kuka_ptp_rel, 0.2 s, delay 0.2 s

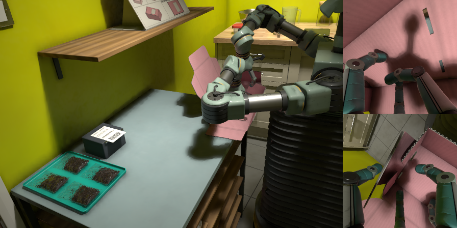R joints 116 15 -102 111 -111 123 135, 398 -96 898, 2 -37 -93, -5 93 -37, 74, tips 0 -47 147, 38 22 147, -39 22 147. L joints 86 33 -79 124 -122 102 153, 397 57 812, 3 -25 -97, -6 97 -25, 49, tips 0 -22 116, 31 -20 145, -33 -21 147. Torso joints 188. Base. Camera 87 1147 1413, 45 -75 -48, -88 -47 -8

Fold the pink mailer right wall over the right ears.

R: PTP_REL {A1 0.36, A2 1.27, A3 0.97, A4 0.20, A5 0.54, A6 -0.29, A7 -0.50}
R: GRIP(84.7)
R: SET_thumb({thumb_x 0.0, thumb_y 5.6, thumb_z 1.3})
L: GRIP(48.5)
